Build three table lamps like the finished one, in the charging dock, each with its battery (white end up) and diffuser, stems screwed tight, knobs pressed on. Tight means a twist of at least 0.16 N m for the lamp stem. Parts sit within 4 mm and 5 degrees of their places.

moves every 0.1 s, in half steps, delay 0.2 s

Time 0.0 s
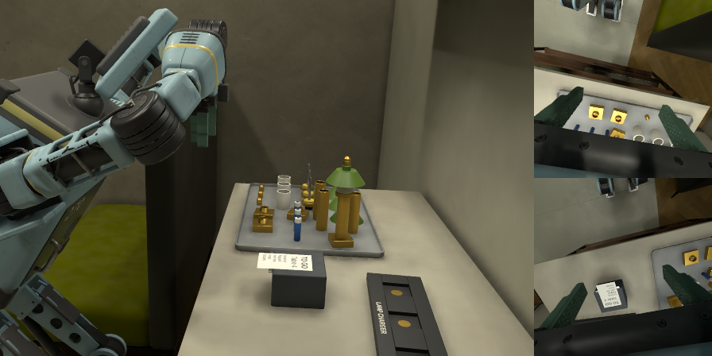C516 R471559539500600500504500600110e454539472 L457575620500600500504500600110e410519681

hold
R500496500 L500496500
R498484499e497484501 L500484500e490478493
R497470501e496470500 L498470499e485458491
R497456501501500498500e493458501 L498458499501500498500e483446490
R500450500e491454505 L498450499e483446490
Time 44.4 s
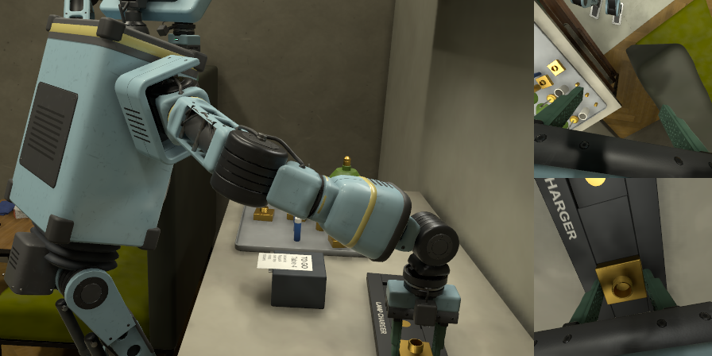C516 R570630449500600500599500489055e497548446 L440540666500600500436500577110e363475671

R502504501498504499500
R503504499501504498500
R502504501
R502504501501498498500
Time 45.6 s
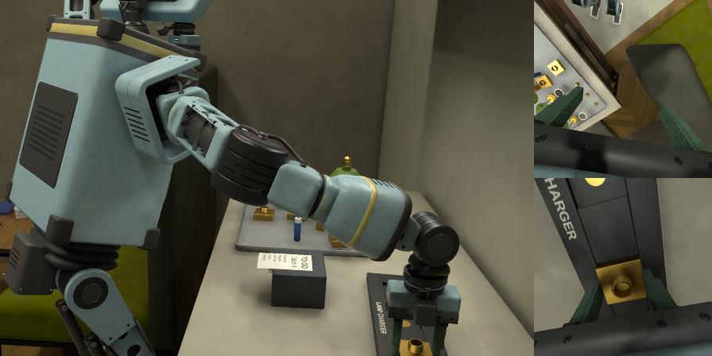C516 R570630449500600500599500488055e498548446 L440540666500600500436500577110e363475671

R500502500500498500514
hold
hold
R498500499
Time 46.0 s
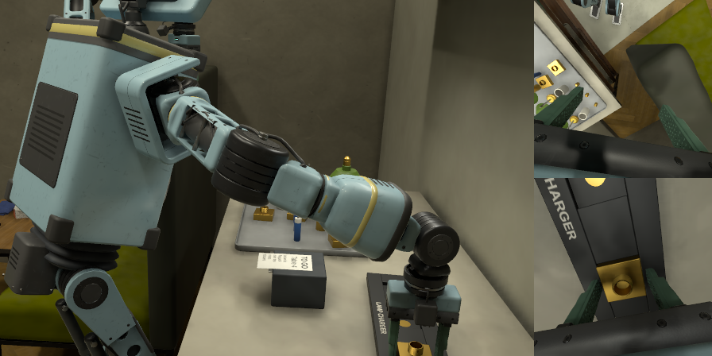C516 R570630449500600500599500489069e497548446 L440540666500600500436500577110e363475671

hold
R500500500
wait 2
R500486500
R501472503
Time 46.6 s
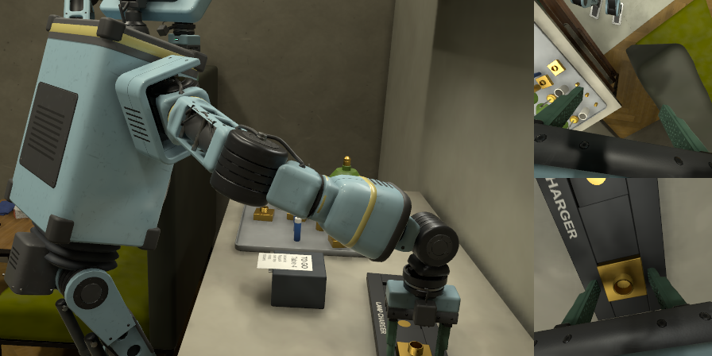C516 R570630449500600500599500489069e497548446 L440540666500600500436500577110e363475671

R499456502498500499500
R498444499498500499503
R496428500e480500491
R494418508500500500495
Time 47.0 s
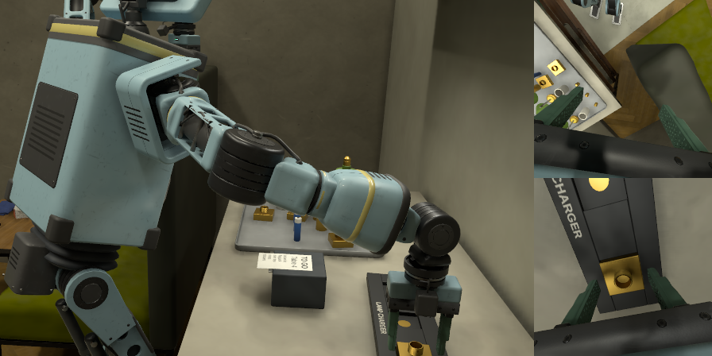C516 R570623449501600499599499489069e494547445 L440540666500600500436500577110e363475671

R487418529502496501500
R478424552501490503500
R471444572499482502500e483502494
R466466588500476500500
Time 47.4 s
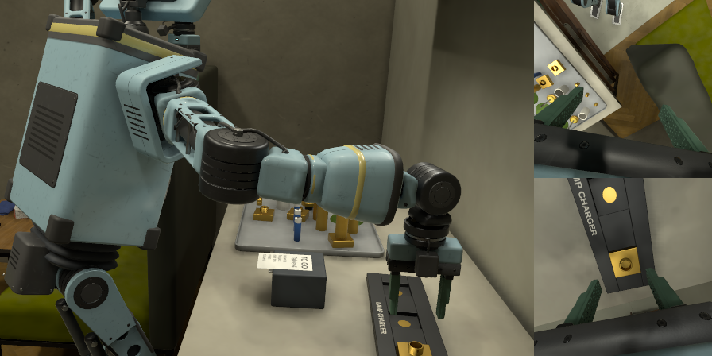C516 R567606453501600500600499491065e490546443 L440540666500600500436500577110e363475671

R465484594500474500500
R466490597502472501496e504502502
R465494594501472503500
R465492594501474503495
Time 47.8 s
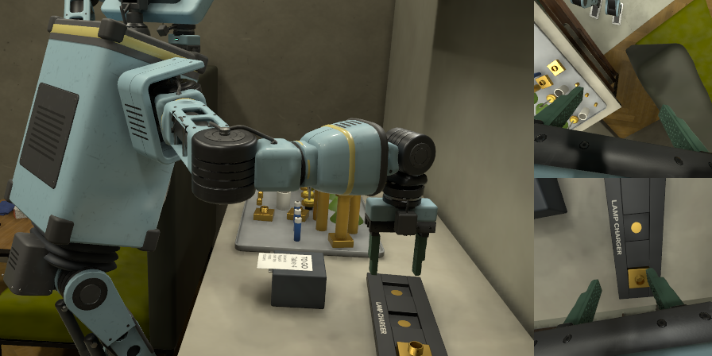C516 R560598471502600499600499508065e488546442 L440540666500600500436500577110e363476671

R464492596500474500500
R464494596500472500500e530496512
R464494596502472501500
R463494598502474501497
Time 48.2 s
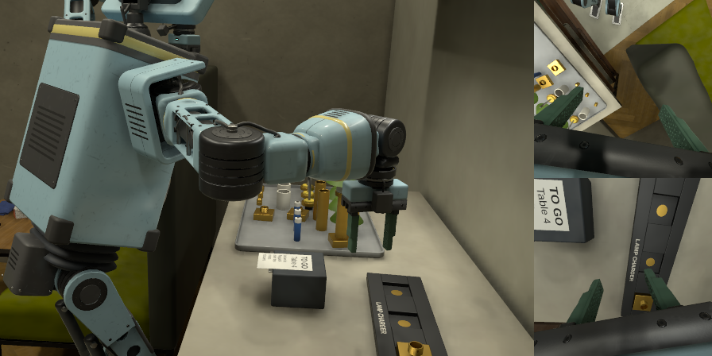C516 R552597492501600499596499528060e493545444 L440540666500600500436500577110e363476671

R462498595499474502507
R463494593499474502500
R462494595502474501500
R465494594502474501497
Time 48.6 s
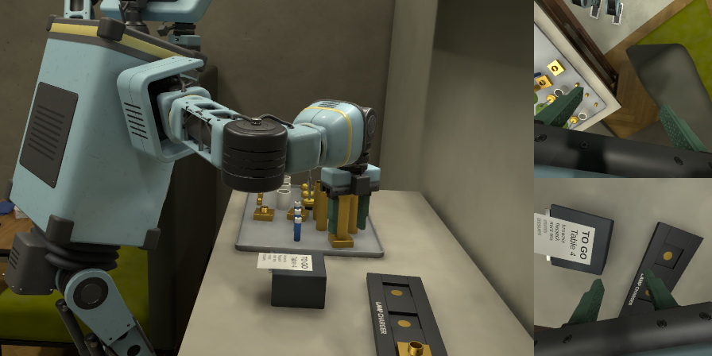C516 R545596513501600499588500547057e504542449 L440540666500600500436500577110e363476671

R465496594502472501500
R464498596500472500500
R464500596500474500500
R464500596501474503497e569474580
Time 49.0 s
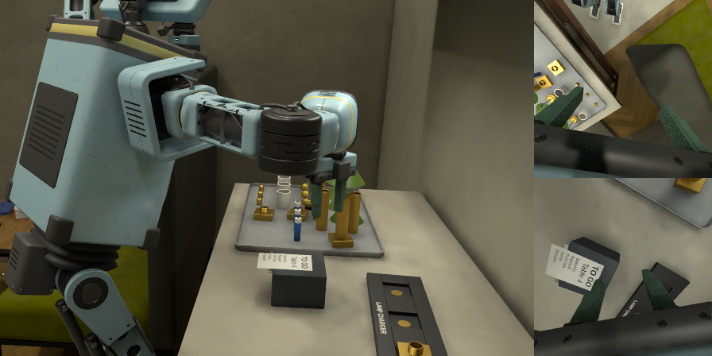C516 R536595533501600499577500564054e518538461 L440540666500600500436500577110e363476671

R462500597501472503500
R463498600500472500500
R462504597500474500500e555478605
R466500597503474499497
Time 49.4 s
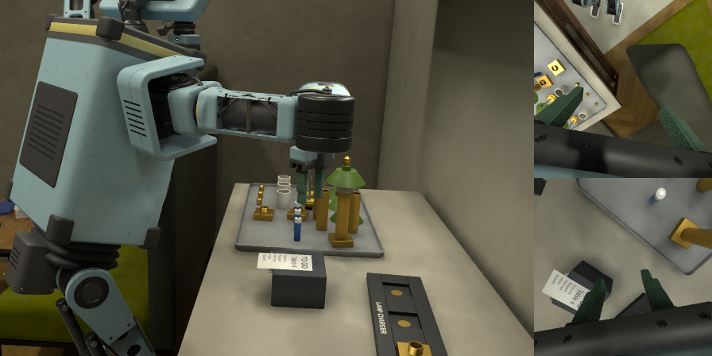C516 R528595554500600499562500578051e533533481 L440540666500600500436500577110e363475670

R465502594502474501500
R463504593502474501500
R464506591500474500500e519490610
R463504593500472500497
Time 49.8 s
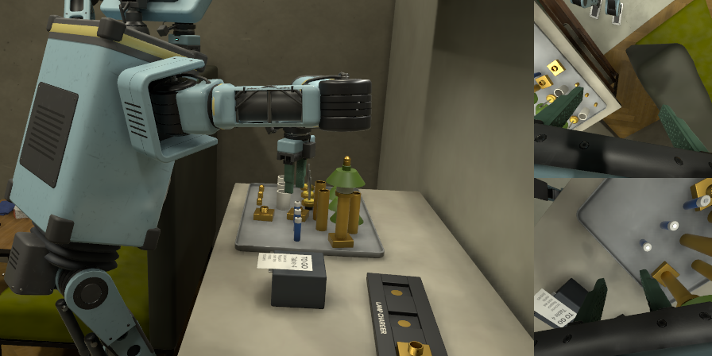C516 R520595575500600499546500589048e541530504 L440540666500600500436500577110e363475671

R465502594500472500507
R468508593502474501500
R471520590502474501500e490506597
R474534589500474500500
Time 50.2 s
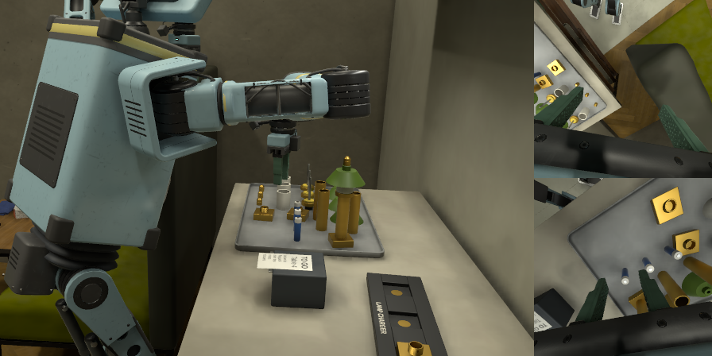C516 R513596595501600499527501596045e542529528 L440540666500600500436500577110e363476671

R480548581500484500500
R484560572502494501503
R493562558
R497558545503500499495
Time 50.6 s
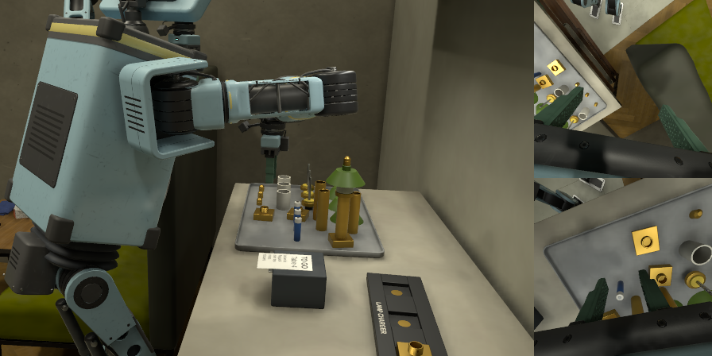C516 R507604613500600499512501599048e538534547 L440540666500600500436500577110e363475671

R500550533
R499544526
R501534518
R500524513
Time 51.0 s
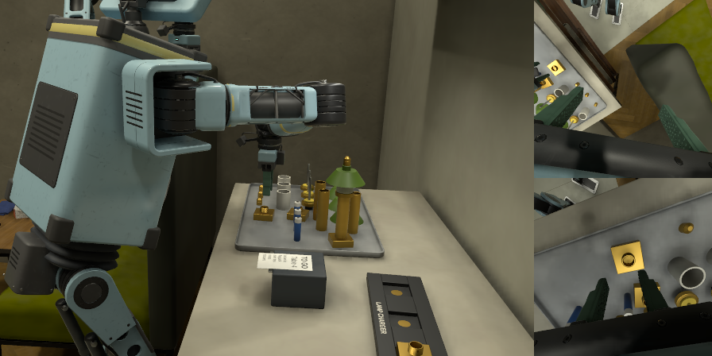C516 R506616623500600500512500599043e535541555 L440540666500600500436500577110e363475671

R500512509
hold
hold
hold
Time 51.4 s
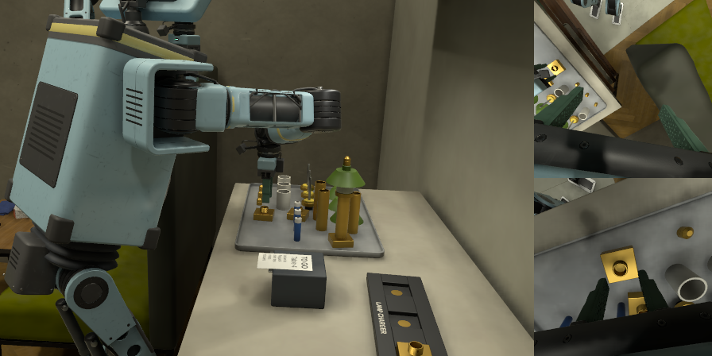C516 R506621625500600500512500599043e534543557 L440540666500600500436500577110e363475671

R501502498500500500503
R499506497
R499510497500500500496
R498510499500500500494
R498512499
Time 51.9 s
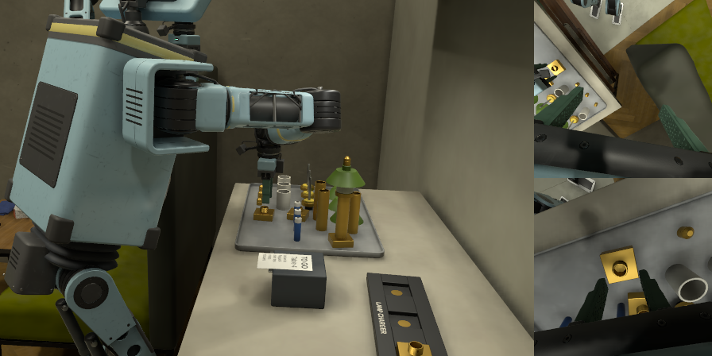C516 R506621625501600500512500599046e534544557 L440540666500600500436500577110e363475671

R498512499
R499510497
R499510497
R498512499
